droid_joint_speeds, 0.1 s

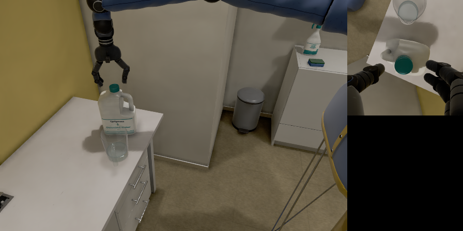R joints 95 20 -106 47 -81 13 94, 1027 -266 305, 1 1 -100, 91 40 1, 84, tips 0 -54 176, 15 53 178, -15 53 178. Torso joints 825. Camera 462 630 923, 22 -74 -63, -96 -29 0

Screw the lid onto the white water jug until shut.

[0.29, -0.10, -0.42, 0.12, 0.10, 0.41, 0.20, 0.44, 0.000, 0.000, 0.000, 0.000, 0.000, 0.000, 0.000, 0.000, 0.000, -0.005]
